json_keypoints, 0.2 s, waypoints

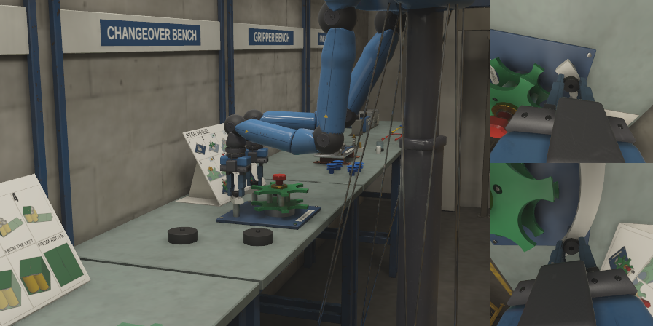R 457 89 96, 0 0 -100, 92 39 0, 29. L 422 259 95, 0 0 -100, 98 19 0, 29. Base. Camera -787 2050 571, 54 -82 -17, -84 -55 -1
{"right": {"points": [456.8, 89.2, 215.6, 434.0, 79.7, 95.7, 479.1, 98.7, 95.5]}, "left": {"points": [421.6, 259.1, 214.7, 445.9, 264.0, 94.8, 397.8, 254.8, 94.6]}, "base": [0.0, 0.0, 0.000]}

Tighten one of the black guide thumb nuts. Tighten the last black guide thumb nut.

{"right": {"points": [457.3, 90.5, 215.3, 447.0, 91.3, 95.3, 467.0, 90.0, 95.3]}, "left": {"points": [421.7, 259.4, 214.5, 431.8, 256.8, 94.6, 412.5, 262.2, 94.5]}, "base": [0.1, 0.0, 0.000]}
